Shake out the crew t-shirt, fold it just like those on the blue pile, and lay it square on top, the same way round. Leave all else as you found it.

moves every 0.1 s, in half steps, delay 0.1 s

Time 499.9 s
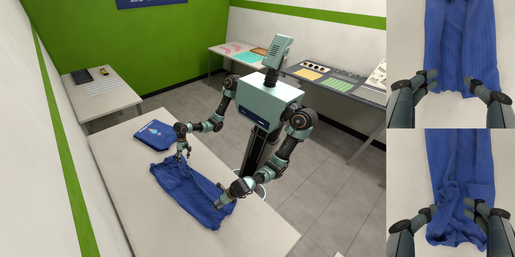C542 R483740439508596474432486428049t500466646i512533647m488533646e538712499 L535745366466593514568514572050t500534646i512467647m488467647e616714403

R469520552502496497500i500501500m500501500
R470520553502496497500t500499500i500501500m500501500
R470520553502496497500
R472520551503496500500t500499500i500501500m500501500
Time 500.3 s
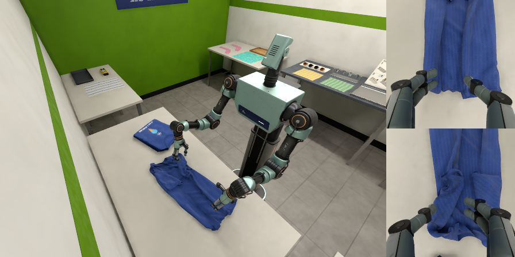C542 R477745450511596476433490426051t500465645i512534647m488534646e531711510 L534745366466593514568514572050t500534646i512467647m488467647e616714403

R472518551503496500500t500499500i500501500m500501500
R472518554504496498500t500499500i500502500m500502500
R470520553502496497500t500499500
R471518548502496497500t500499500i500501500m500501500
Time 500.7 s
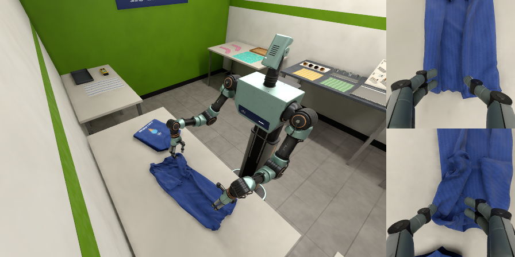C542 R471749460513597478435492424053t500464645i512535647m488535646e526709519 L535745366466593514568514572050t500534646i512467647m488467647e616714403

R483510532 L502498501
R495502514
hold
hold
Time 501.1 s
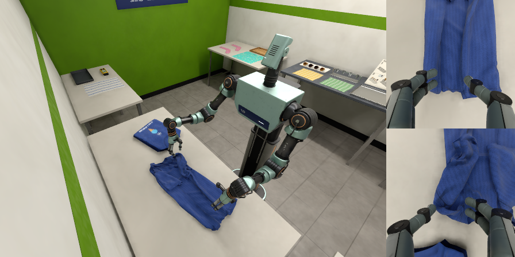C542 R467751466515597479436493423054t500464645i512535647m488535646e524708522 L534745366466593514568514572050t500534646i512467647m488467647e616714403

hold
hold
R500516487506500502500m500499500
R499534474512500501500t500501500i500499500
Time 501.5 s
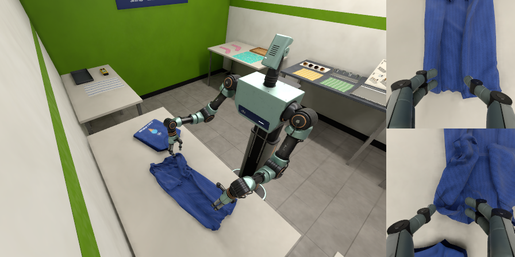C542 R467751466515597480436493423054t500464645i512535647m488535646e525708520 L534745366466593514568514572050t500534646i512467647m488467647e616714403

R502542464514500501500t500504500i500497500m500497500
R502542467516500502500t500501500i500499500m500500501
R502542467516500502500t500505499i500496499m500496499
R502540471513500502500t500499500i500499500m500499500
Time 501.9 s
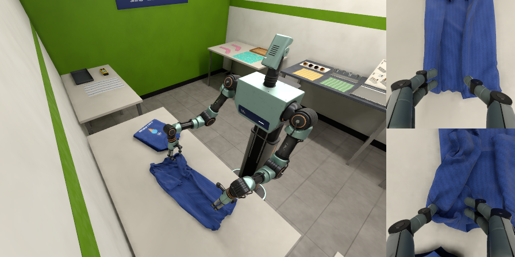C542 R467761459514598490436501423051t500466645i512534647m488534647e526708507 L534745366466593514568514572050t500534646i512467647m488467647e616714403

R502530481509500502500t500499500
R499520494i500501500m500501500
R502514501i500501500m500501500
R500514503t500501500i500499500m500499500
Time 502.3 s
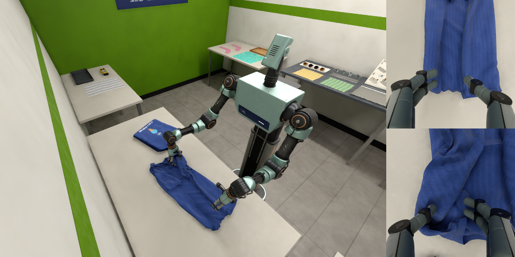C542 R467766456514599495436505423050t500466645i512533647m488533646e526707502 L534745366466593514568514572050t500534646i512467647m488467647e616714403

R492508507500500503500t500505500i500496500m500496500
R484502511t500510498i500492499m500492499
R479498514503500502500t500517495i500486497m500487497
R480498513t500517495i500486497m500486497
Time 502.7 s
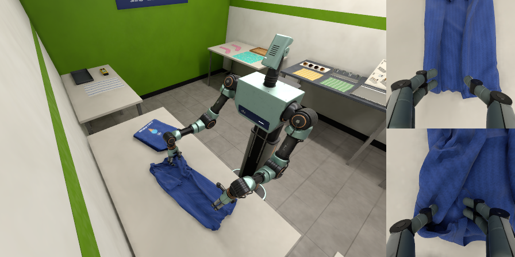C542 R465769458513599496436505423039t500472644i512528646m488528646e524706503 L535745366466593514568514572050t500534646i512467647m488467647e616714403

R479498512503498502500t500510498i500491498m500491498
R479498514502498504500t500502501i500497500m500496500
R479496514502500504500t500496502i500502501m500502501
R479498514t500491503i500506502m500506502
